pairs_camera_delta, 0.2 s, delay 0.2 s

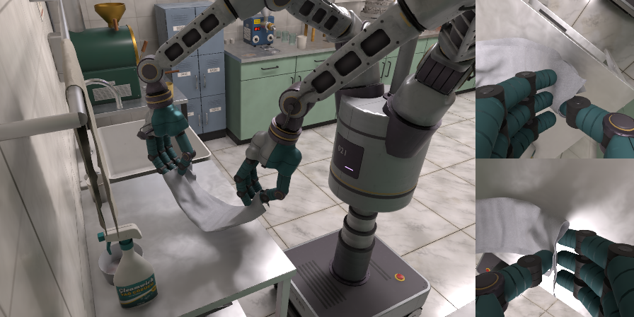R -210 34 1196, 16 89 43, -85 -10 51, 0, tips 0 -15 230, 37 12 233, 0 14 234, -37 13 234. L 60 112 1061, -26 74 62, 83 50 -25, 0, tips 0 14 231, 37 -9 234, 0 -14 235, -37 -10 234. Camera 1695, 0 -86 -52

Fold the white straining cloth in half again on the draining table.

R: position x=+36 y=+4 z=-6 rotation rx=-0.1 ry=+11.7 rz=+6.6 grip=-1 thumb thumb_x=+0 thumb_y=+1 thumb_z=+0 index index_x=+0 index_y=+1 index_z=+0 middle middle_x=+0 middle_y=-3 middle_z=-1 ring ring_x=+0 ring_y=+0 ring_z=+0 | L: position x=-4 y=+35 z=-54 rotation rx=-0.1 ry=+11.9 rz=+7.4 thumb thumb_x=+0 thumb_y=-3 thumb_z=-1 index index_x=+0 index_y=+0 index_z=+0 middle middle_x=+0 middle_y=+5 middle_z=-2 ring ring_x=+0 ring_y=+0 ring_z=+0
